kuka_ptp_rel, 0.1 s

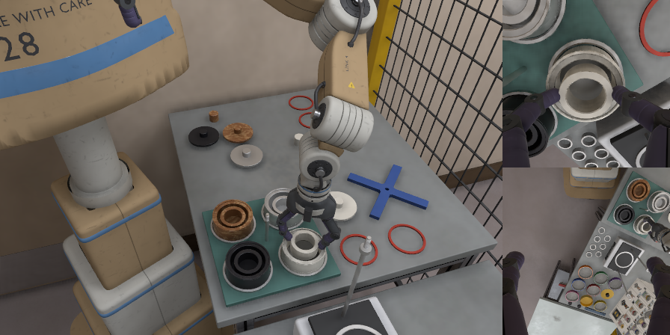R joints 150 -5 -100 83 -84 61 86, 282 -35 586, 0 0 -100, 0 100 0, 126, tips 0 -74 146, 0 74 147. L joints 59 34 -92 82 -66 -22 -14, 353 276 75, -1 0 -100, 84 55 -1, 52, tips 0 35 146, 0 -34 147. Torso joints 683. Base. Camera 660 -111 740, -57 45 -69, 63 78 -1

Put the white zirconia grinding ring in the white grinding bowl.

L: PTP_REL {A1 -0.04, A2 0.05, A3 -0.01, A4 0.08, A5 0.03, A6 -0.04, A7 0.02}
L: GRIP(37.5)
